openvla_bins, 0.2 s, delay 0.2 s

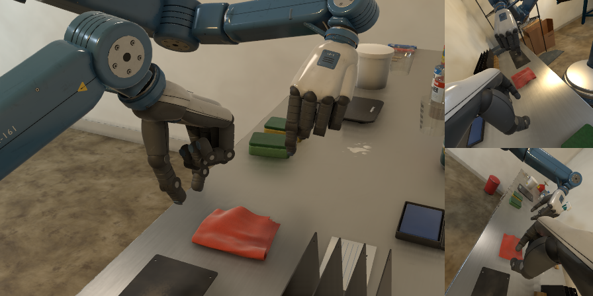R -53 60 788, 10 92 38, 60 -36 71, 9, tips 22 44 175, 23 88 177, 9 61 103, -14 57 92, -30 56 83. L 150 -20 994, -14 87 48, 41 -39 83, 34, tips 21 -28 177, 21 -105 179, 9 -62 106, -14 -57 94, -30 -55 85. Camera 530, -1 -90 -44

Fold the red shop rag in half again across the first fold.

141 126 136 131 154 143 26 128 124 129 127 132 129 128 128 128 128 128 128 129 128 127 128 128 129 128 128 128 64 128 128 128 128 128 128 128 128 128 128 128 128 128 128 128
